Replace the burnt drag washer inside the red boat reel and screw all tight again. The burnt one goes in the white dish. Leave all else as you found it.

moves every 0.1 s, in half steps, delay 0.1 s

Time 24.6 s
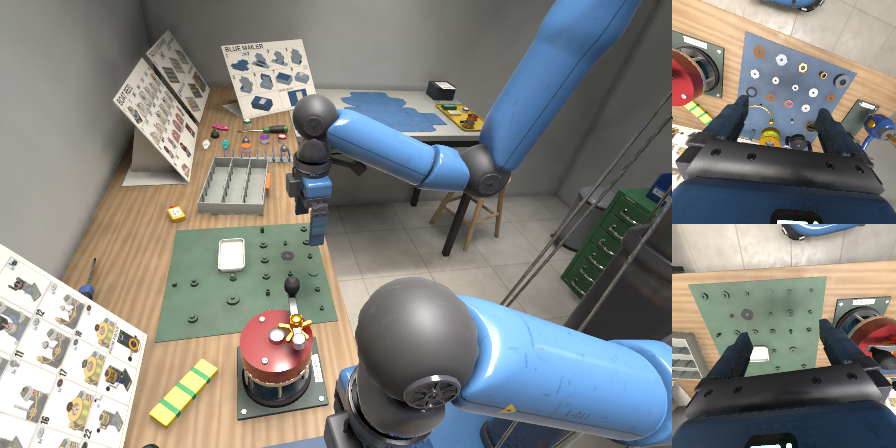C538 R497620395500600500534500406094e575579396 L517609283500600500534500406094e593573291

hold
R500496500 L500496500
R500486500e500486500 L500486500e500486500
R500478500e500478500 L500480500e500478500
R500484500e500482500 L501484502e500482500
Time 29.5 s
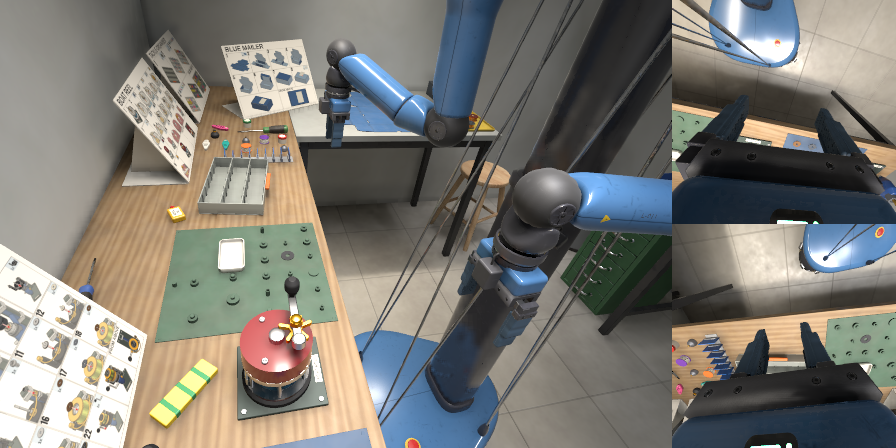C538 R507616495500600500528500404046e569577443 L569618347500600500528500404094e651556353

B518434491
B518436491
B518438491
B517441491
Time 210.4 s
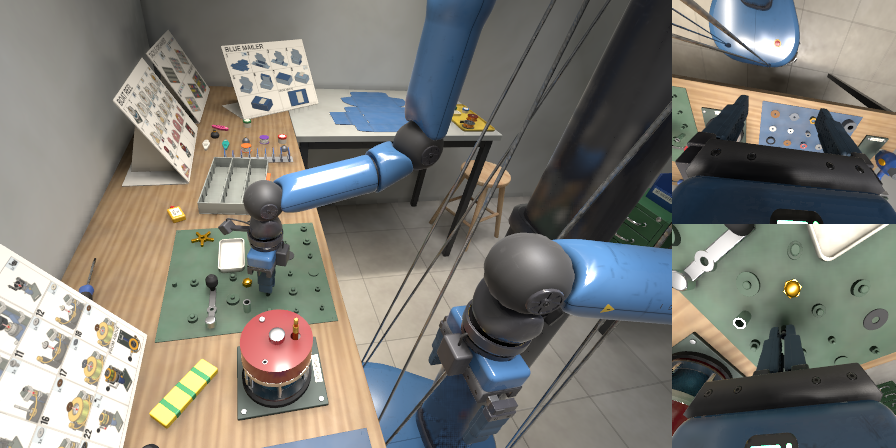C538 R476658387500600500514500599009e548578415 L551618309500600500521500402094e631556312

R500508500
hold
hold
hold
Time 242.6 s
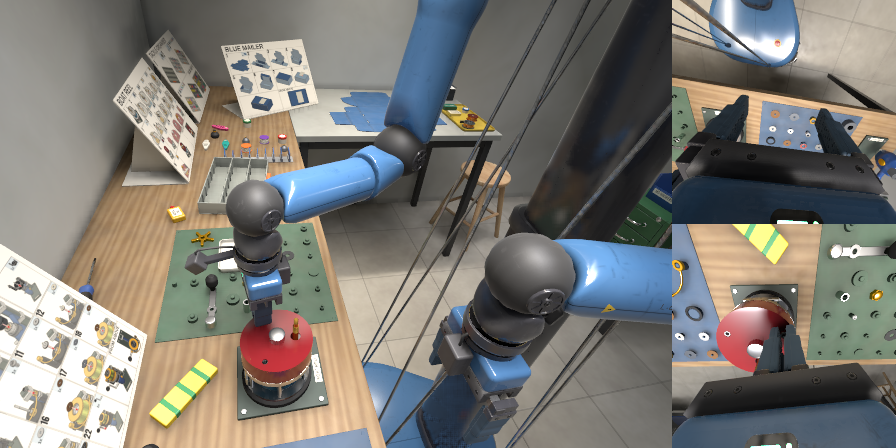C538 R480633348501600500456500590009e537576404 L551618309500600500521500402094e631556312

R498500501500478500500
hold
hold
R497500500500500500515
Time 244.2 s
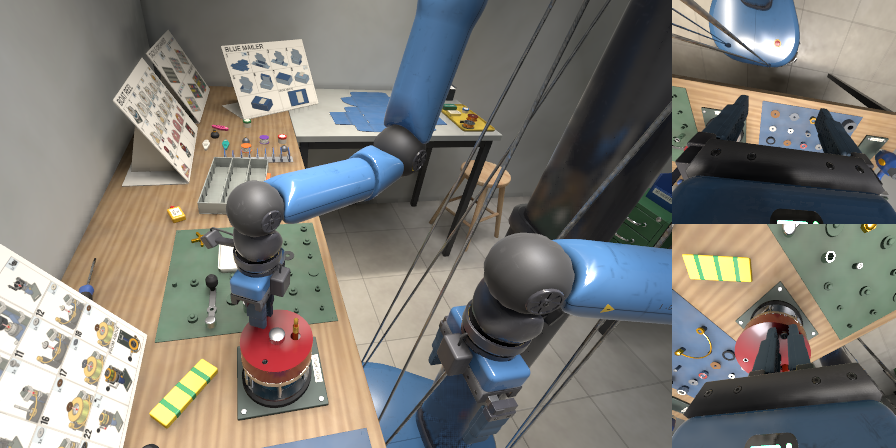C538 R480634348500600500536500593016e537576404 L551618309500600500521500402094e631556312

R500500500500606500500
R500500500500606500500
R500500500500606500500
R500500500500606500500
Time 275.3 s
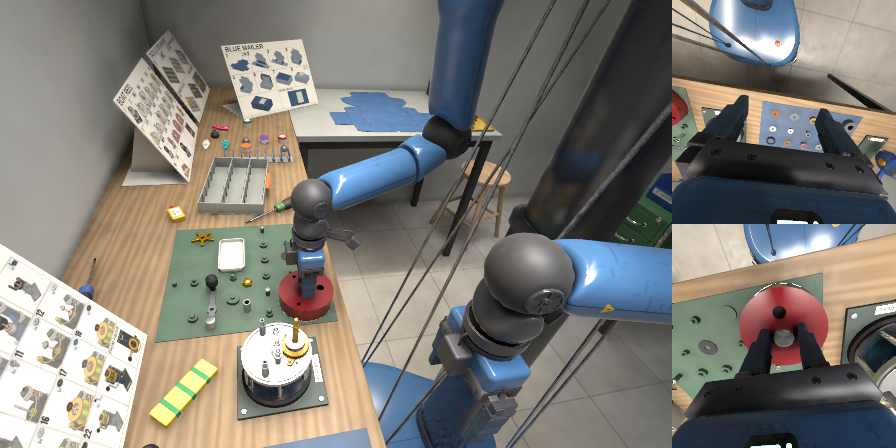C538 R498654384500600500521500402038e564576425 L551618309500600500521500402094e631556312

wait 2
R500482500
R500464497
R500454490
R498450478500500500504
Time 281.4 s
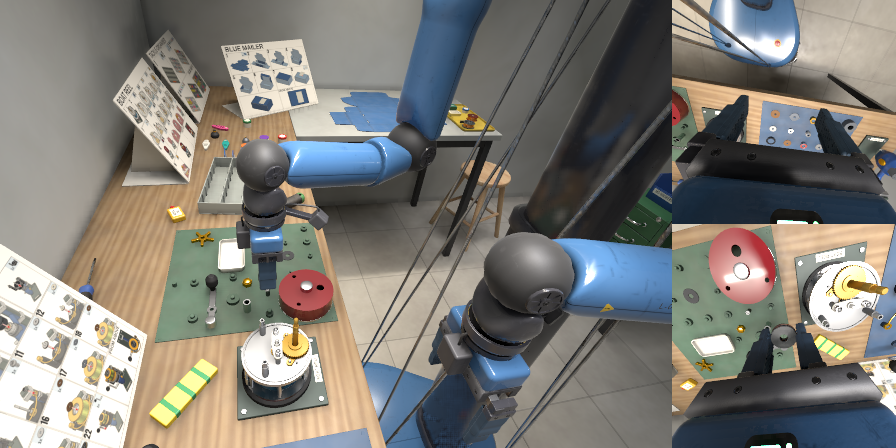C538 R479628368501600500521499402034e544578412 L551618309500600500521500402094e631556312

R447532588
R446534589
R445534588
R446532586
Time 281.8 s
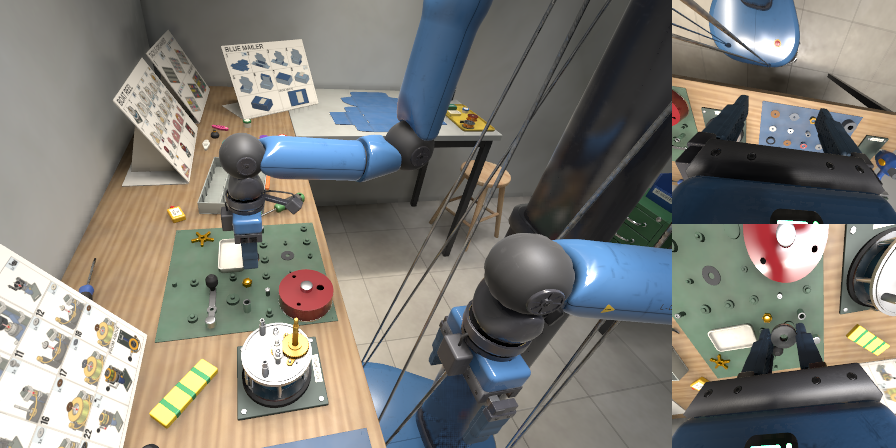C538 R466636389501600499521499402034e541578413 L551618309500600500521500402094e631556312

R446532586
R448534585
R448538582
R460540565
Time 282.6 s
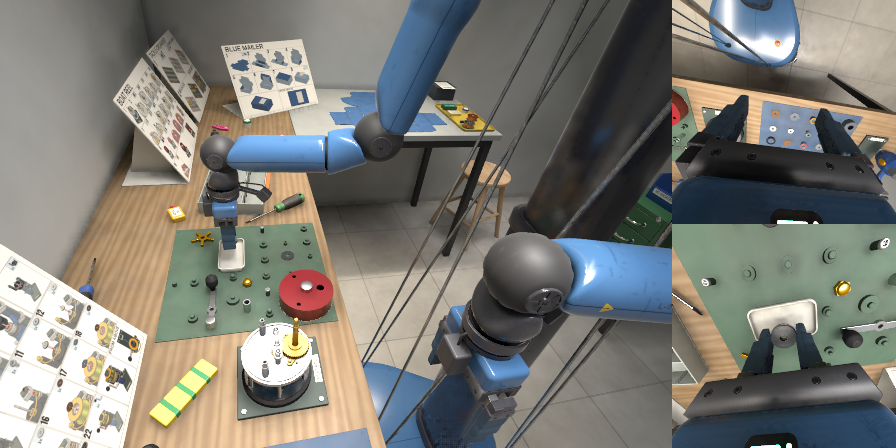C538 R450651415500600500521500402034e528576415 L551618309500600500521500402094e631556312

hold
R500500500
R500502500
R500518500
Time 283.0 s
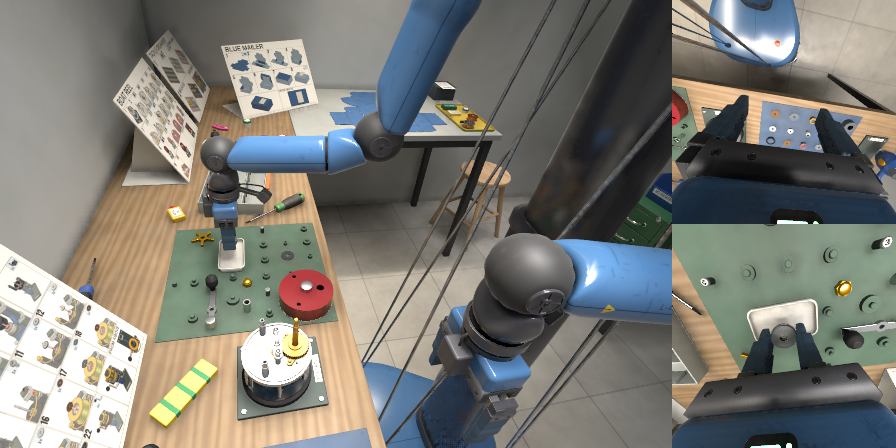C538 R450651415500600500521500402034e528576415 L551618309500600500521500402094e631556312

R502536499
R502542499
R500540500
R498530501
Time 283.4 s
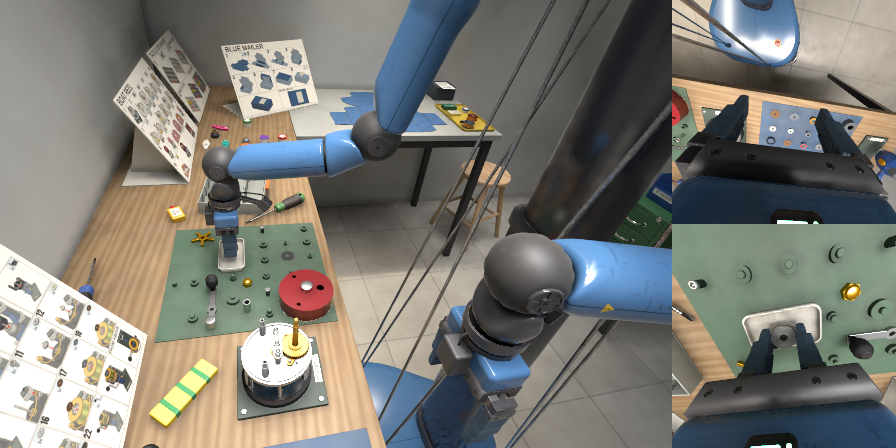C538 R450659415500600500521500402034e525575415 L551618309500600500521500402094e631556312

R500518500
R500508500
R500502500
hold
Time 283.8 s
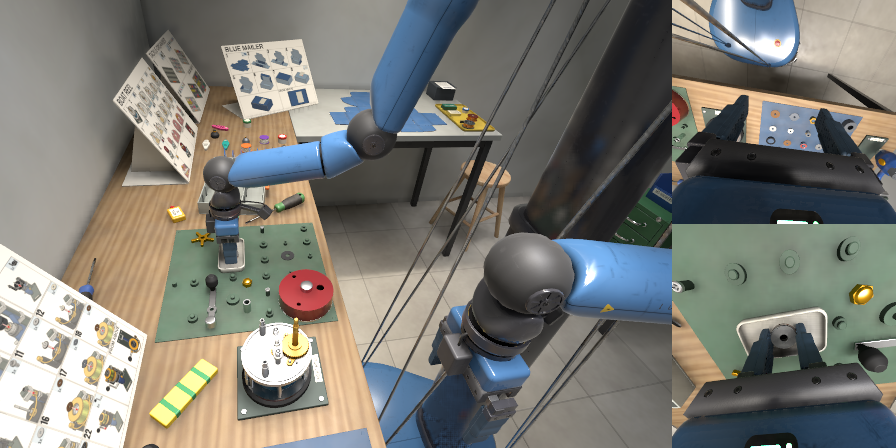C538 R450662415500600500521500402034e524575415 L551618309500600500521500402094e631556312

hold
R500502500500500500510
hold
hold
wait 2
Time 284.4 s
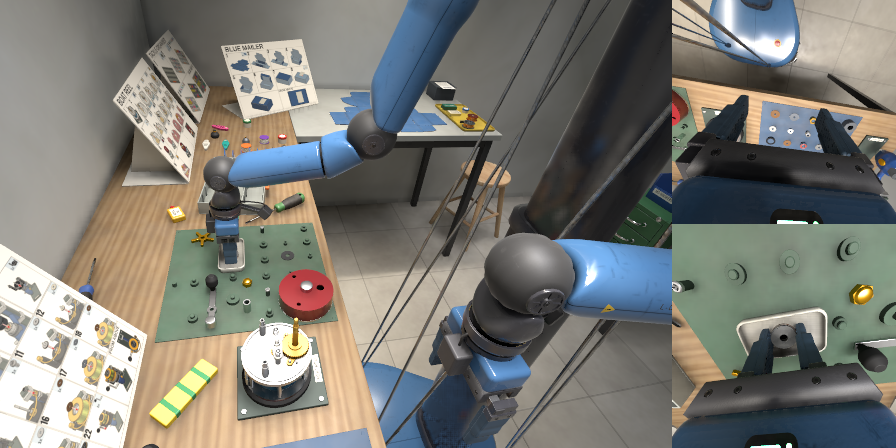C538 R450662415500600500521500402034e524575415 L551618309500600500521500402094e631556312

hold
hold
hold
R503482500
R503462500
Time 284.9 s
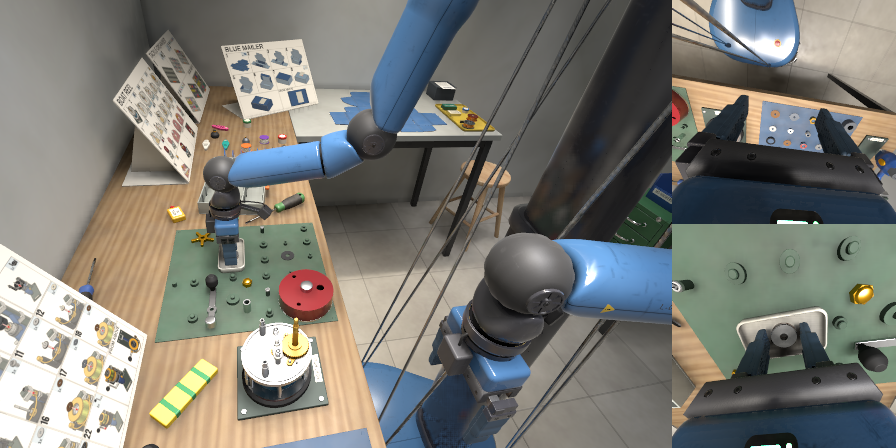C538 R450661415500600500521500402044e525575415 L551618309500600500521500402094e631556312

R507448502
R518446503
R543460506
R569480509
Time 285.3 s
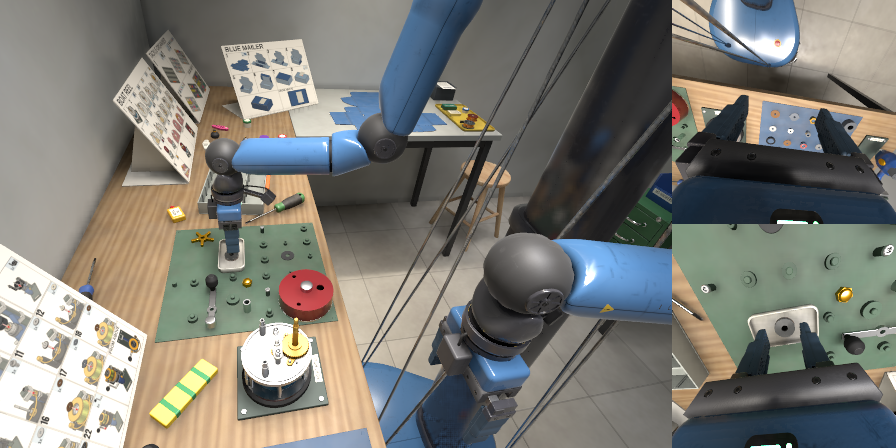C538 R453651415499600500521500402044e530576415 L551618309500600500521500402094e631556312

R590492513
R601496514
R604500515
R594504515
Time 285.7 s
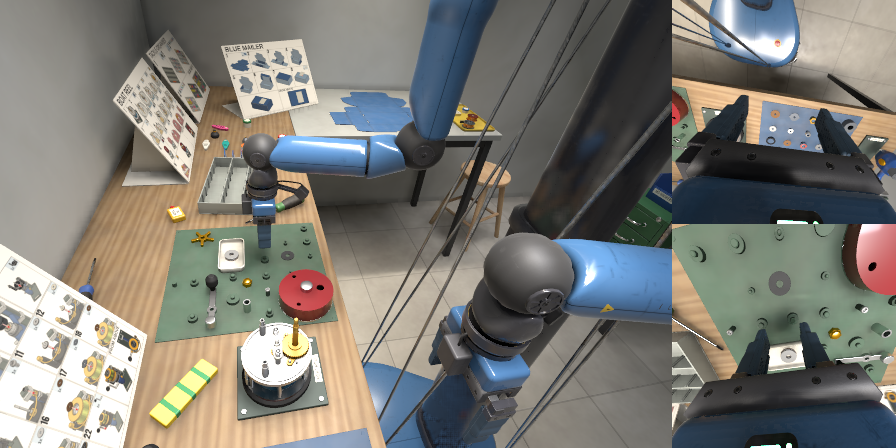C538 R473649418500600500521500402044e549578415 L551618309500600500521500402094e631556312

R562518510
R525528503
R506520501
hold
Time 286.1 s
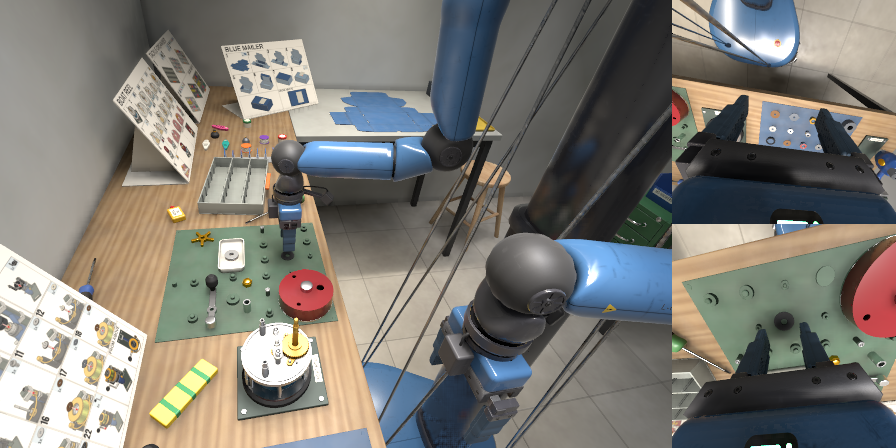C538 R484653420500600500521500402044e562577414 L551618309500600500521500402094e631556312

R500502500
hold
R503502500
R502516499
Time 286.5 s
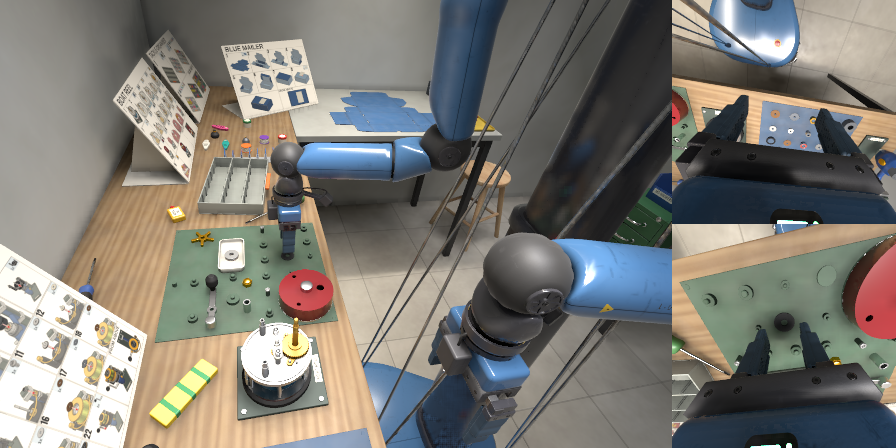C538 R484654420500600500521500402044e562577414 L551618309500600500521500402094e631556312

R500534497
R499536498
R500532500
R500524500
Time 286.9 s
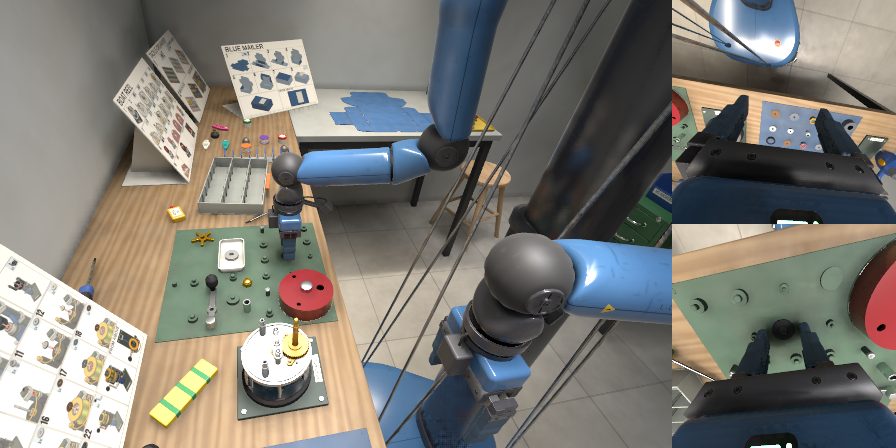C538 R484660420500600500521500402044e560577414 L551618309500600500521500402094e631556312

R500516500
R500508500
hold
hold
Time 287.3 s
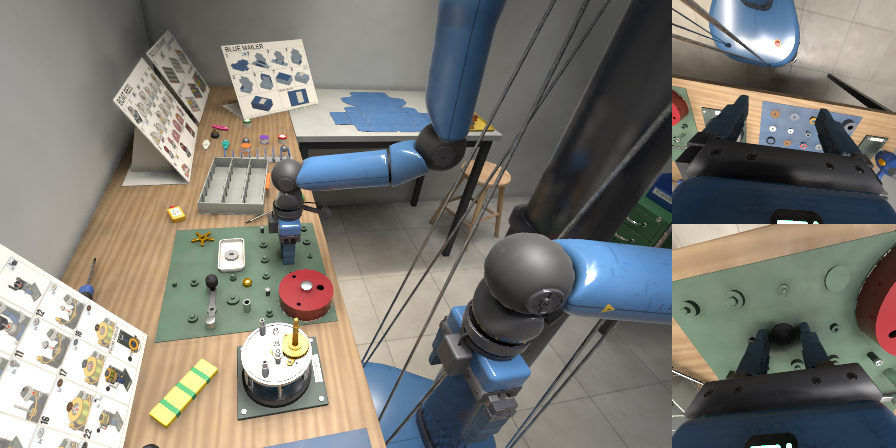C538 R484663420500600500521500402044e559577415 L551618309500600500521500402094e631556312

R502502499500500500487
hold
hold
R501502502
hold
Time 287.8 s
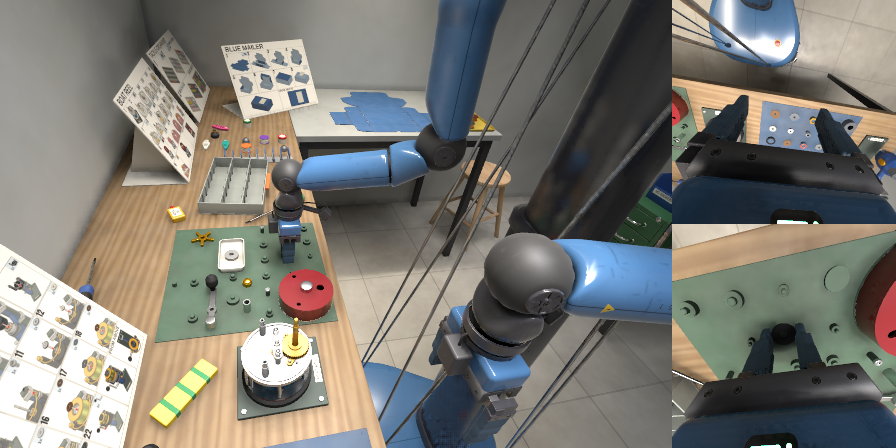C538 R484663419500600500521500402033e559577415 L551618309500600500521500402094e631556312

hold
R500482500
R500462500
R500448497
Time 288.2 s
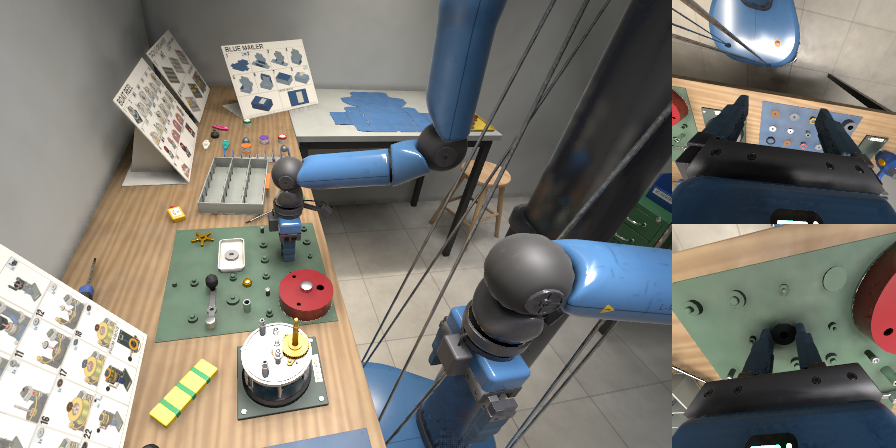C538 R484661420500600500521500402033e560577415 L551618309500600500521500402094e631556312

R501442492
R503448475
R507456454
R509460431
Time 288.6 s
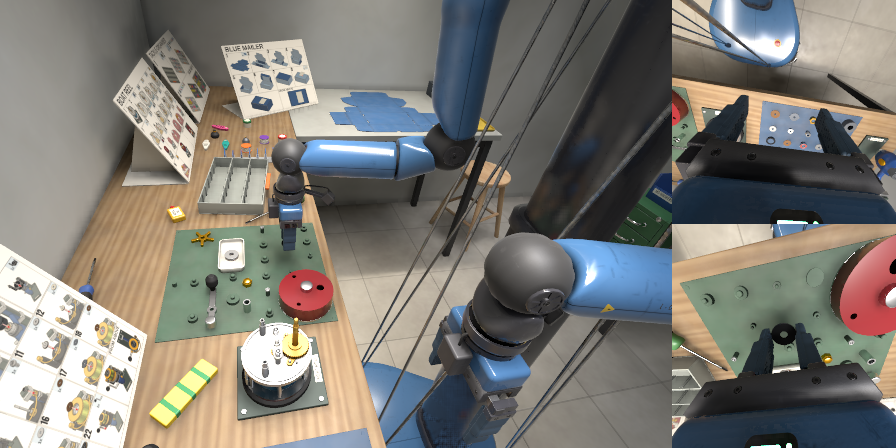C538 R485649416500600500521500402033e563577415 L551618309500600500521500402094e631556312

R510462416
R512464409
R512462406
R512462406
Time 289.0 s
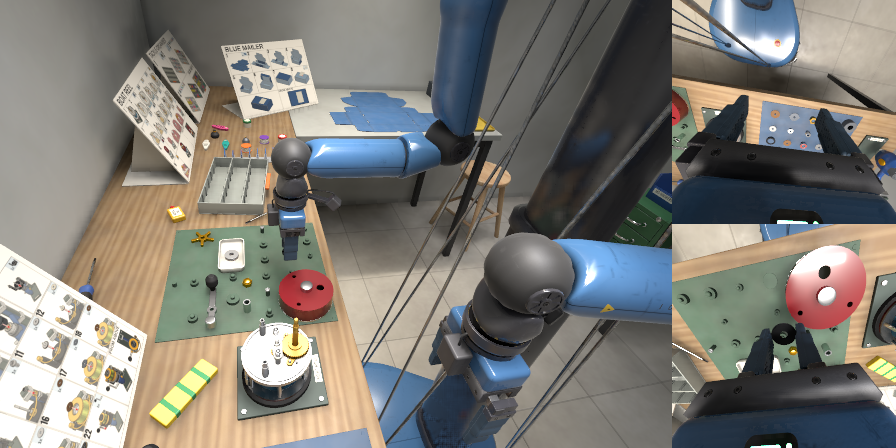C538 R488639395499600501521501402033e563577420 L551618309500600500521500402094e631556312

R514462405
R514460405
R512460406
R511462404
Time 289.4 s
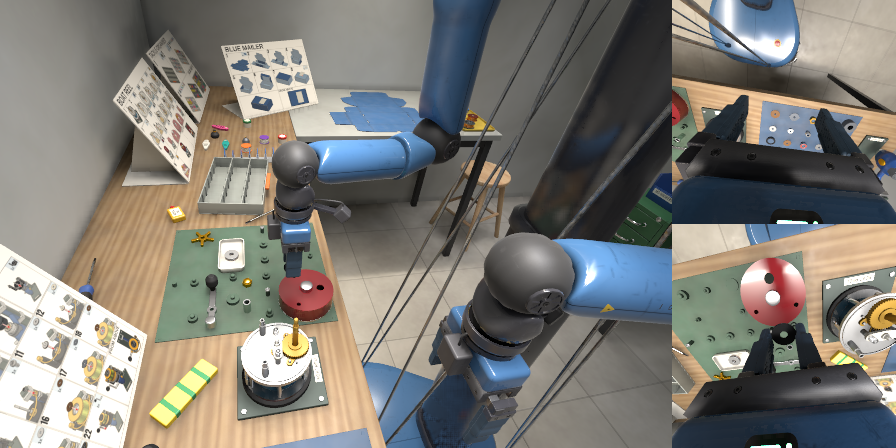C538 R491631374499600501521501402033e556578421 L551618309500600500521500402094e631556312

R511462404
R511460404
R511460404
R513466408
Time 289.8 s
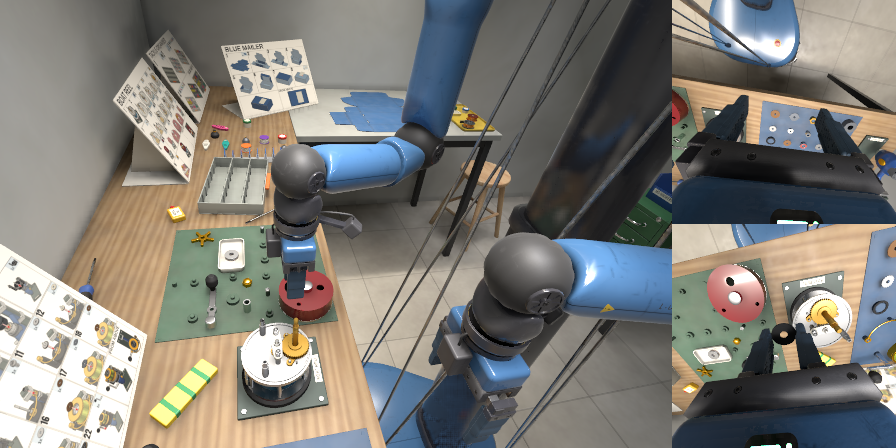C538 R493623356499600500521501402033e548578415 L551618309500600500521500402094e631556312

R511474414
R506496444
R503518475
R501518494
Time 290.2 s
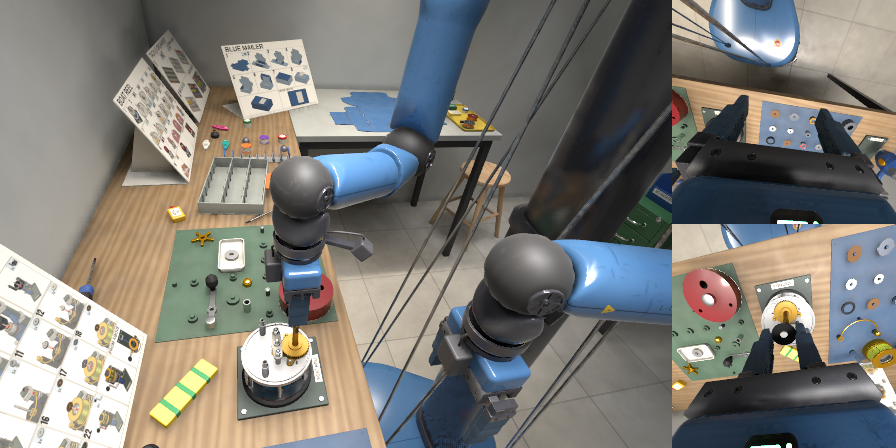C538 R495620341500600501521501402033e541577405 L551618309500600500521500402094e631556312

hold
R500500500
hold
hold
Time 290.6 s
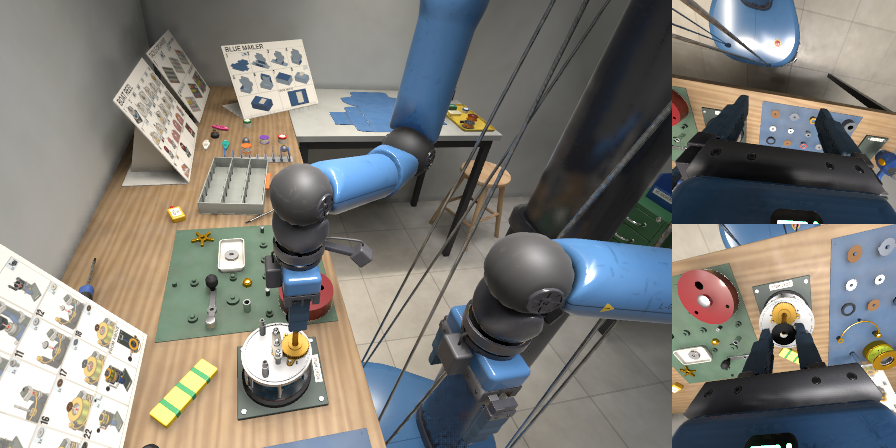C538 R495622341500600500521500402033e541577405 L551618309500600500521500402094e631556312

hold
R500504500
R500510500
R501516502
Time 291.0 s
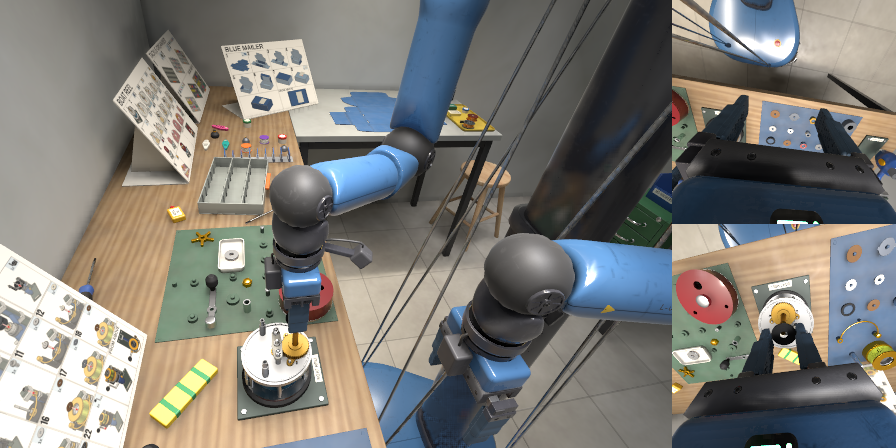C538 R495623340500600500521500402033e541577405 L551618309500600500521500402094e631556312

R501518502
R500520500
R500524500
R500526500
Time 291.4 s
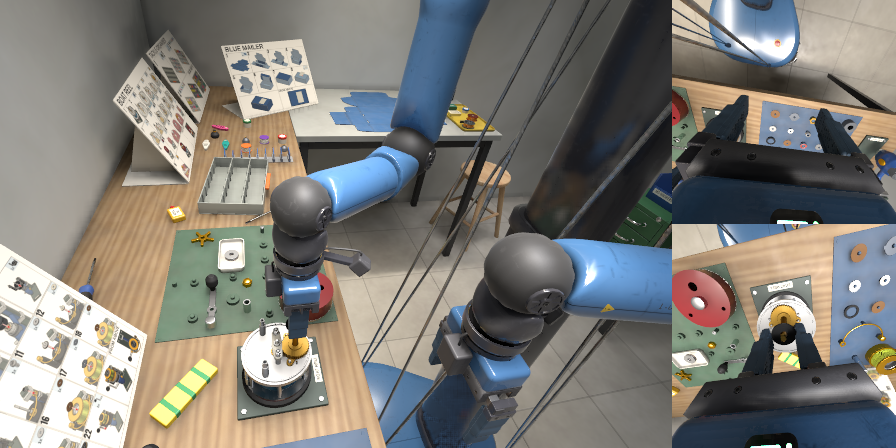C538 R495627340500600500521500402033e541577405 L551618309500600500521500402094e631556312

R500528500
R500534500
R500534500
R500532500
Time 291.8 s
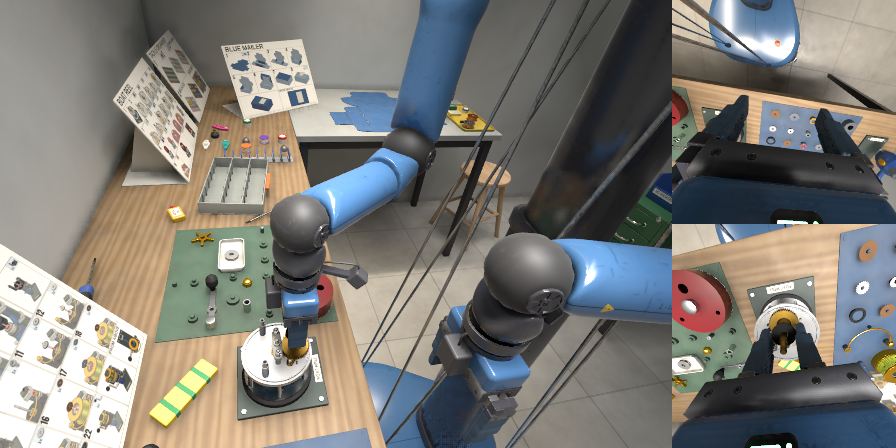C538 R495634340500600500521500402033e542577406 L551618309500600500521500402094e631556312

R500528500
R500520500
R500510500
R500504500
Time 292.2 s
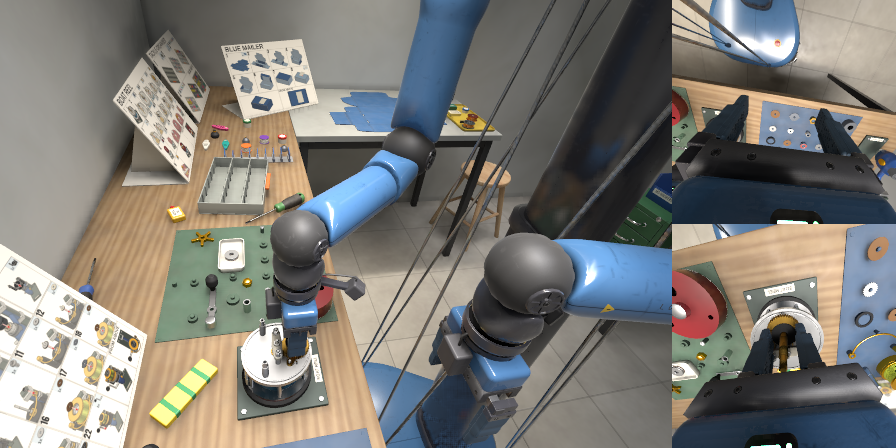C538 R495639340500600500521500402033e542577406 L551618309500600500521500402094e631556312

hold
hold
R500500500500500500509
hold
hold
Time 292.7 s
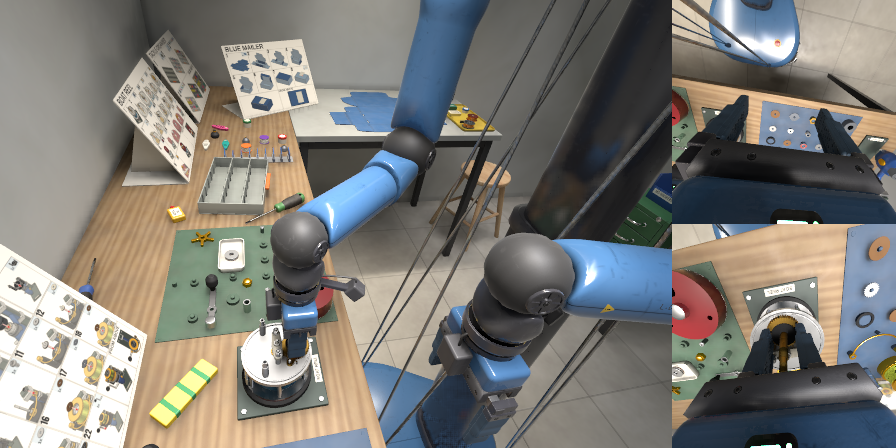C538 R495640340500600500521500402034e542577406 L551618309500600500521500402094e631556312

hold
hold
hold
R500478500
R500456500
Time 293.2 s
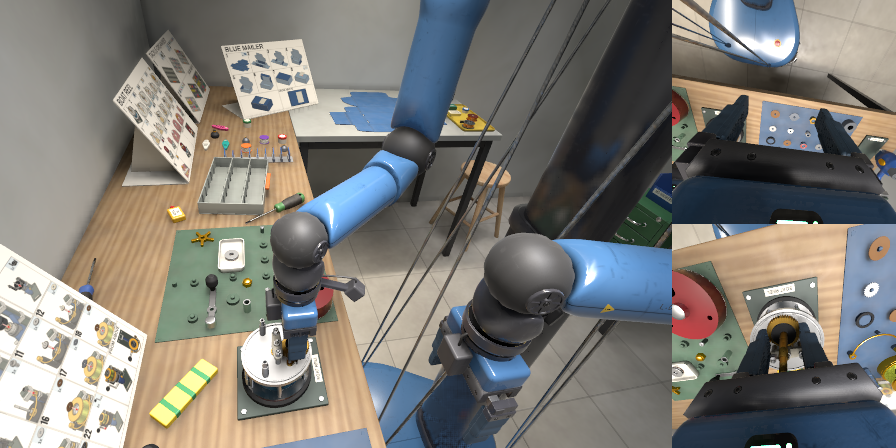C538 R495639340500600500521500402042e542577406 L551618309500600500521500402094e631556312

R501444502
R501438502
R498434501
R495440507
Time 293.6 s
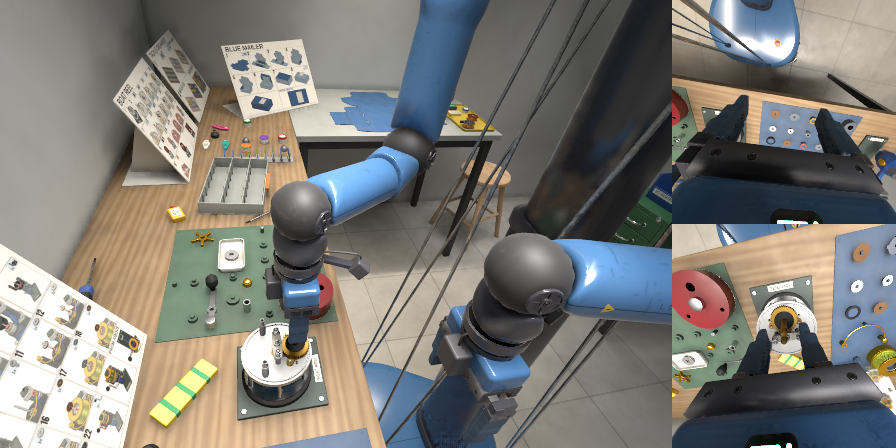C538 R495624341500600500521500402042e541577405 L551618309500600500521500402094e631556312

R482466529
R468494553
R458518572
R451530583
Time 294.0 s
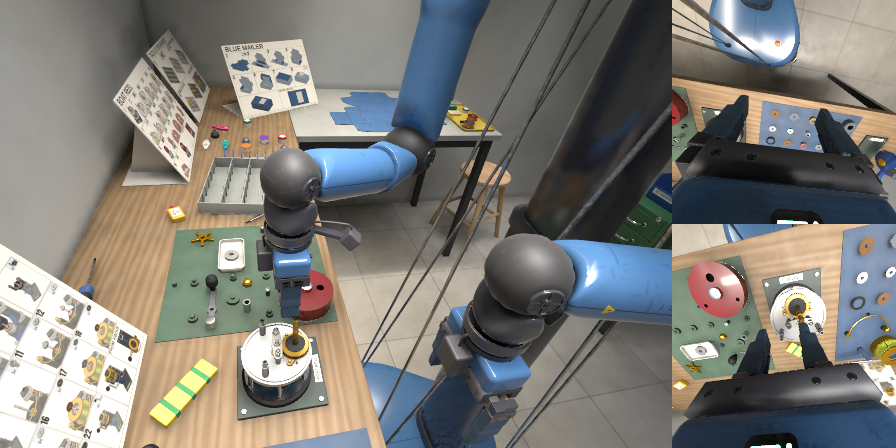C538 R490621349500600500521500402042e542577407 L551618309500600500521500402094e631556312

R449534587
R447534588
R447536588
R448536585
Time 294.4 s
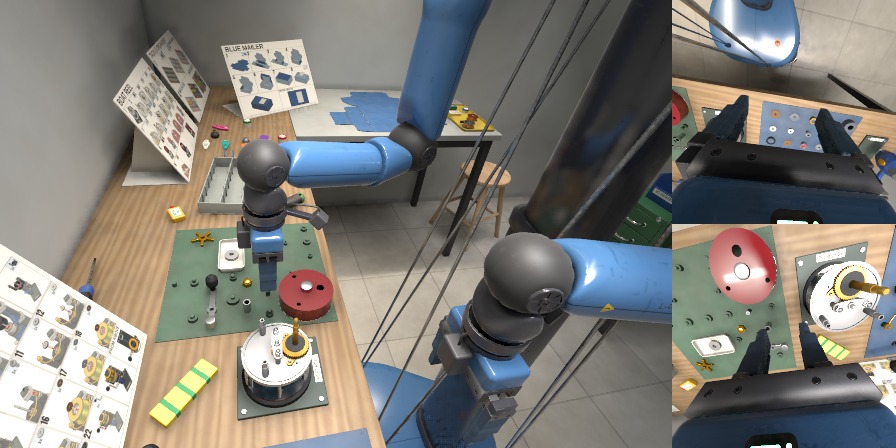C538 R479628368500600499521499402042e544578412 L551618309500600500521500402094e631556312

R446534586
R446534586
R447534588
R446534589
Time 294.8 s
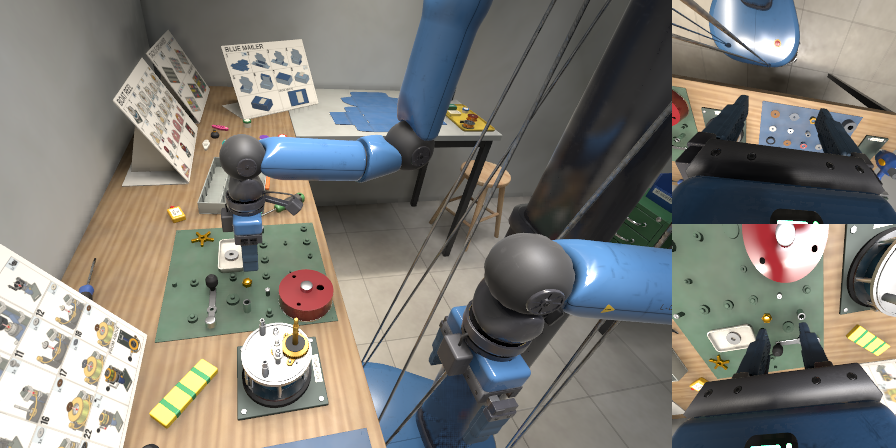C538 R467636387500600499521499402042e543578413 L551618309500600500521500402094e631556312

R447536588
R446536586
R448536582
R453538576
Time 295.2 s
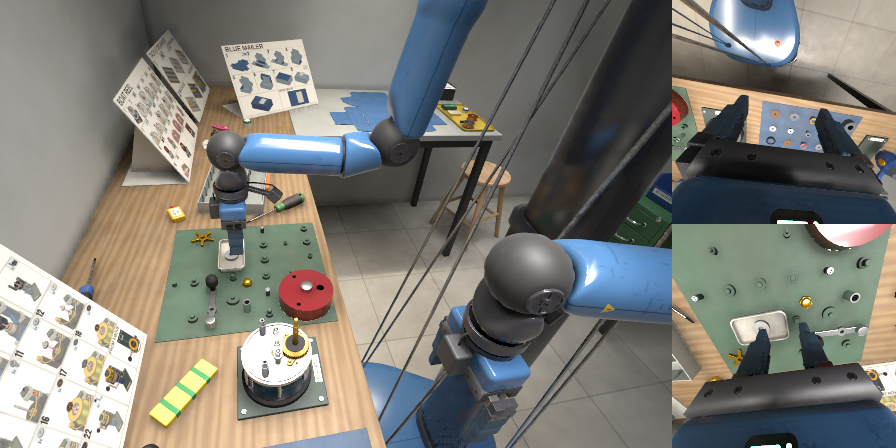C538 R454645408500600499521499402042e533577414 L551618309500600500521500402094e631556312

R469540551
R486536521
R495520504
hold
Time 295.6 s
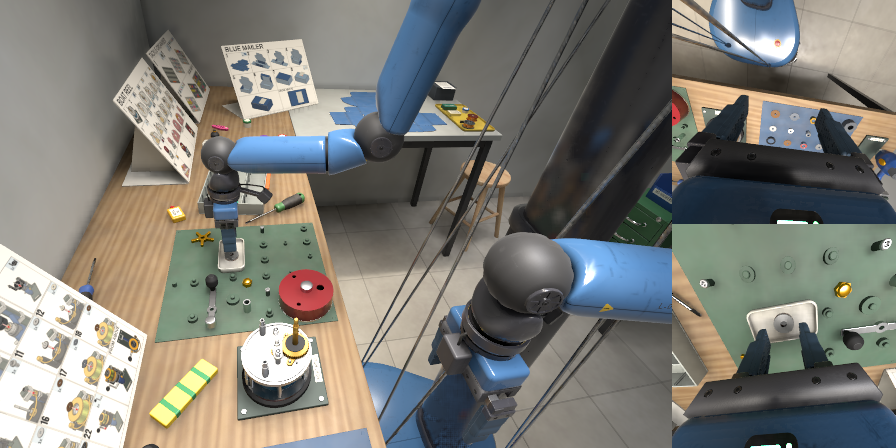C538 R450652415500600500521500402042e528576415 L551618309500600500521500402094e631556312

R500500500
hold
R500504500
R500518500
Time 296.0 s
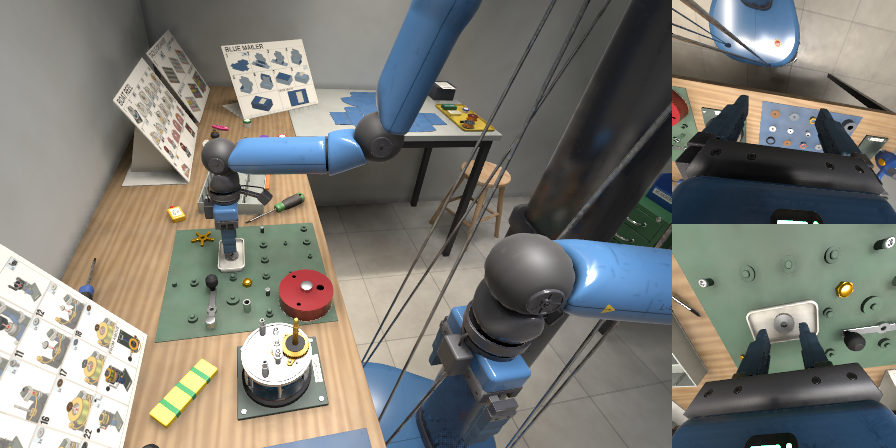C538 R450652415500600500521500402042e528576415 L551618309500600500521500402094e631556312

R500532500
R499534498
R499528498
R500522500
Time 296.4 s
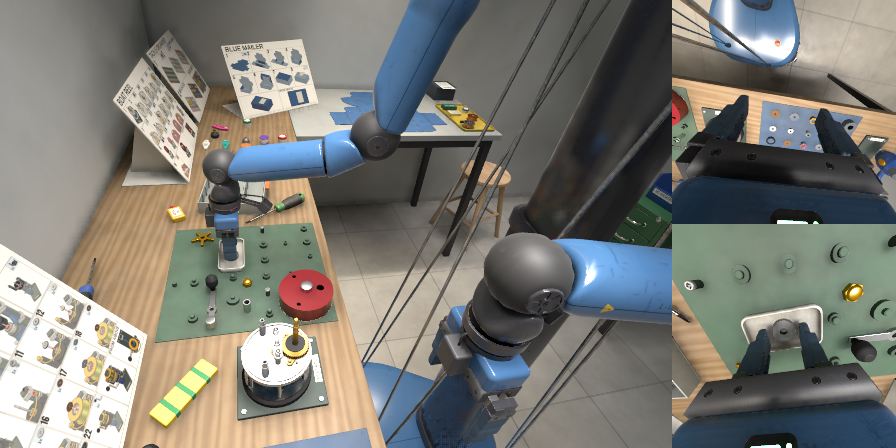C538 R450659415500600500521500402042e526575415 L551618309500600500521500402094e631556312

R500518500
hold
hold
hold
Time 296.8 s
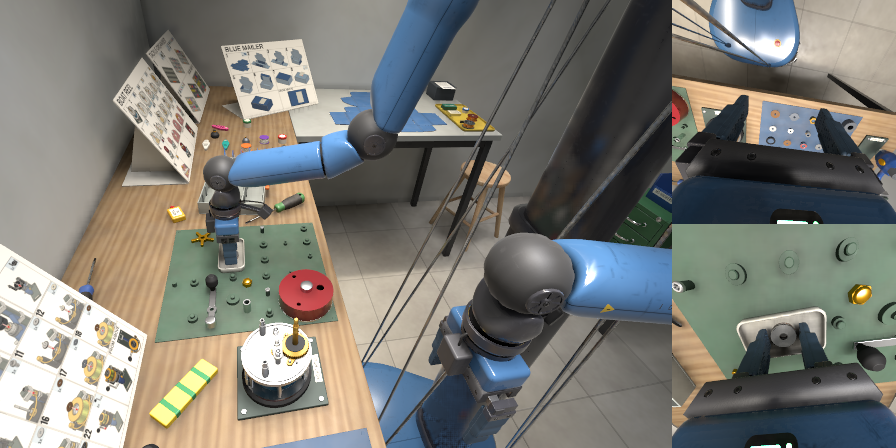C538 R450662415500600500521500402042e525575415 L551618309500600500521500402094e631556312

hold
R501500502500500500489
hold
R500500500
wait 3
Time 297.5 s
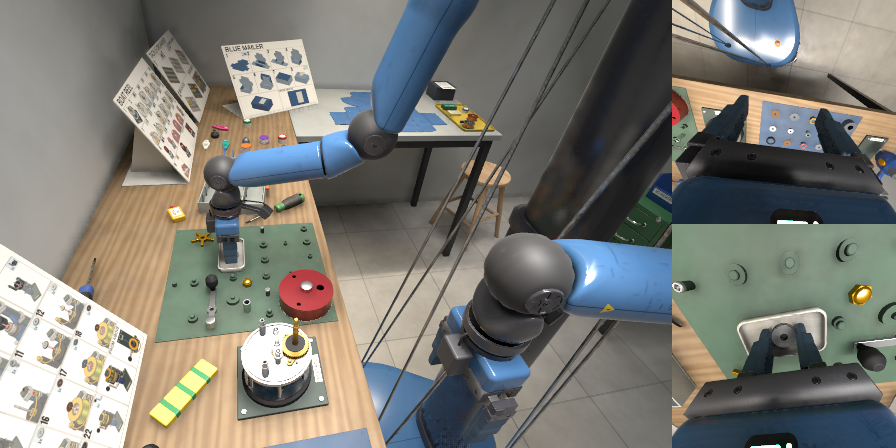C538 R450662415500600500521500402034e525575415 L551618309500600500521500402094e631556312

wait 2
R500456500
R500420500
R502440499
R503480500
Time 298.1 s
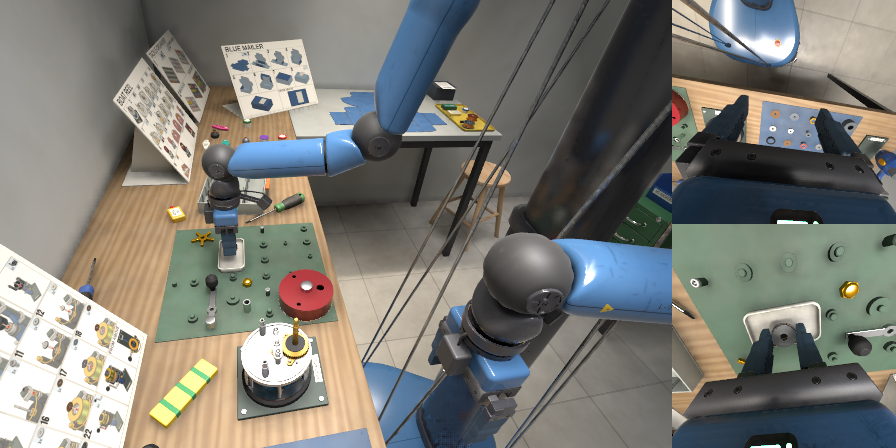C538 R450653415499600500521500402034e528576415 L551618309500600500521500402094e631556312

hold
hold
hold
hold
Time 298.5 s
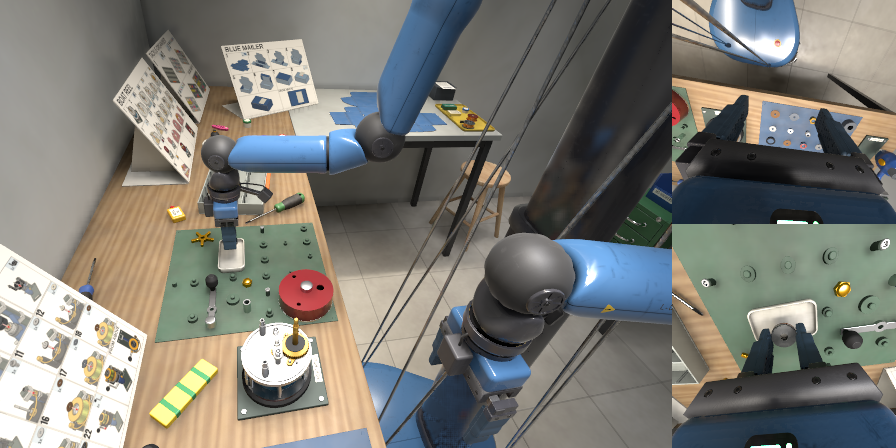C538 R450651415500600500521500402034e528576415 L551618309500600500521500402094e631556312

hold
R499510498
R499524498
R500534500
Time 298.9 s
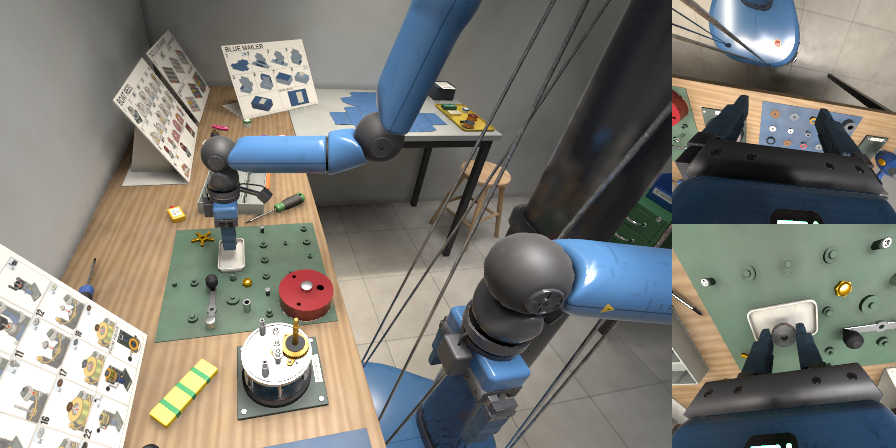C538 R450652415500600500521500402034e528576415 L551618309500600500521500402094e631556312

R500536500
R498530501
R500522500
R500514500
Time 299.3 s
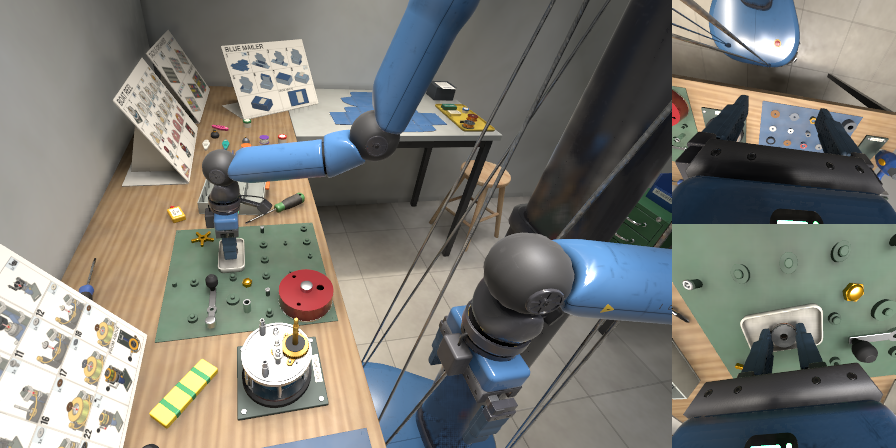C538 R450659415500600500521500402034e526575415 L551618309500600500521500402094e631556312

R500510500
R502506499
R500502500
hold
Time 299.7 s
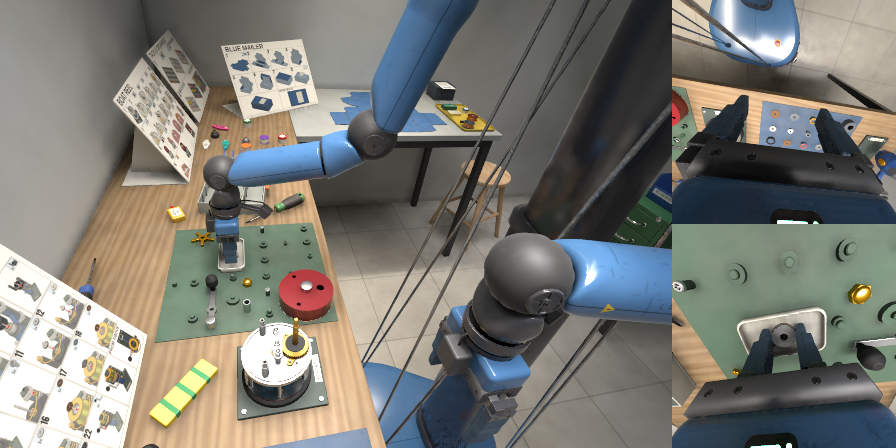C538 R450662415500600500521500402034e525575415 L551618309500600500521500402094e631556312

hold
R500500500500500500508
hold
hold
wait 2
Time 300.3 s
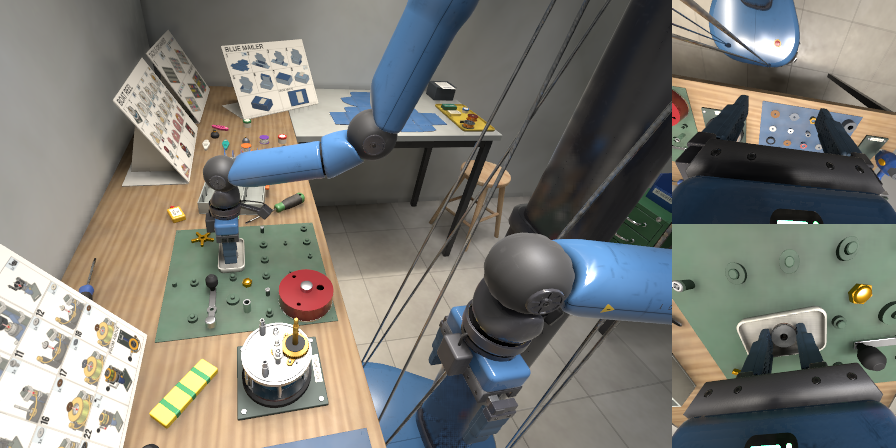C538 R450662415500600500521500402042e525575415 L551618309500600500521500402094e631556312

hold
hold
hold
R500498500
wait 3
R500500500500500500489
hold
